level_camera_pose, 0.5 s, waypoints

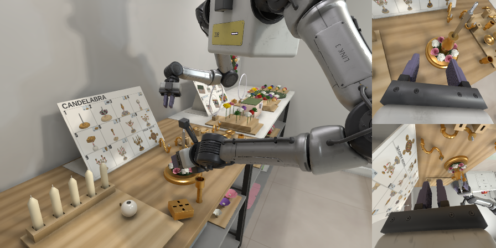R -76 272 1002, -10 82 -56, 98 0 -19, 15. L 5 348 627, -40 54 74, 87 -1 49, 60. Base. Camera 473, 1 34 94, 100 -2 0
R481568500490582444598500481015 L501587407460554574587499549060 B500500500

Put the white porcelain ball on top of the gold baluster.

L471590366459555573587500549060
